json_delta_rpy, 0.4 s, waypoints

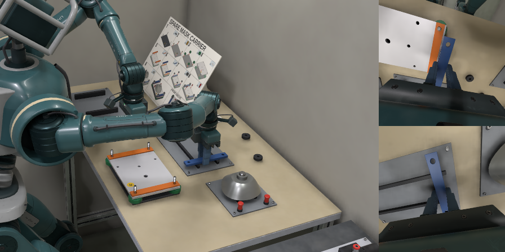R 549 -130 24, 1 0 -100, 0 -100 0, 21. L 354 -2 87, 1 0 -100, -2 100 0, 21. Base. Camera -194 -1403 1002, 41 76 -50, 90 -44 6

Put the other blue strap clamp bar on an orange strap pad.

{"right": {"position": {"x": -27.4, "y": -17.0, "z": 30.0}, "grip": 0.00}, "left": {"position": {"x": 0.0, "y": 0.0, "z": 0.2}, "grip": 0.00}}
